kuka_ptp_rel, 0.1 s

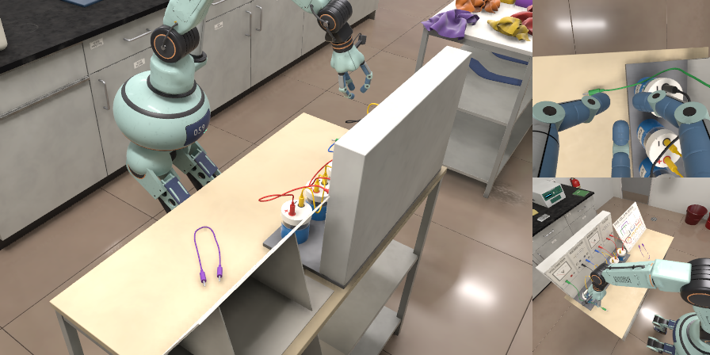R joints -2 16 93 18 46 32, 549 80 196, 26 24 -94, 75 -65 4, 27, tips 0 -21 146, 19 11 146, -19 10 147. Torso joints 205. Base. Camera 994 -1332 984, -36 70 -61, 88 48 2

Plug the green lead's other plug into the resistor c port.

PTP_REL {A1 -0.37, A2 1.08, A3 -1.19, A4 -1.56, A5 2.29, A6 -1.47}
GRIP(26.8)
